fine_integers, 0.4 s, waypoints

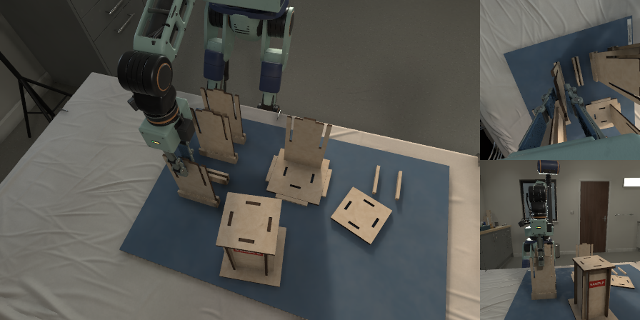R 697 117 206, 0 0 -100, -100 -2 0, 24. Base. Camera 1000 425 838, -47 -25 -85, -35 93 -8
69743,11742,20621,-22440,21948,-35,2399,0,0,0

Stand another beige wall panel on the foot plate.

69746,11736,20623,-22419,21996,46,67,16,-26,3
